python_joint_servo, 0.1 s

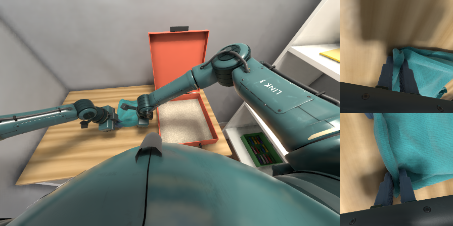R joints 88 -1 -123 84 -108 42 10, 451 99 20, 25 27 -93, 97 -7 24, 12. L joints 72 57 -102 107 67 -48 -31, 452 214 20, 25 -23 -94, 97 6 24, 12. Torso joints 420. Base. Camera 102 -10 539, 60 -8 -80, -13 -99 0
right.servo_j([1.540, -0.016, -2.140, 1.470, -1.885, 0.729, 0.172])
right.gripper.move(0.012)
left.servo_j([1.264, 0.987, -1.781, 1.862, 1.165, -0.845, -0.539])
left.gripper.move(0.012)
torso.move(0.420)
base.move(0.000, 0.000, 0.000)

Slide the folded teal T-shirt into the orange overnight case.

right.servo_j([1.534, -0.015, -2.136, 1.448, -1.859, 0.726, 0.143])
right.gripper.move(0.007)
left.servo_j([1.266, 0.981, -1.781, 1.850, 1.179, -0.847, -0.550])
left.gripper.move(0.006)
